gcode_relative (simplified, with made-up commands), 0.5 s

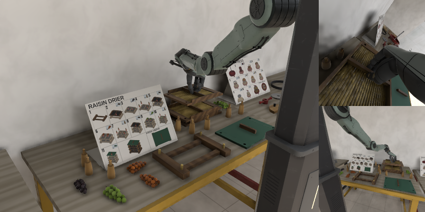R 763 -244 154, 0 0 -100, 16 -99 0, 7, tips 20 42 148, 31 67 150, 8 68 149, -14 52 67. Base. Camera -543 754 782, 79 -46 -41, -50 -87 1

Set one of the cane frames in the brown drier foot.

G91 G1 X0.4 Y-0.2 Z38.6 A0.0 B0.0 C0.0 S0.0
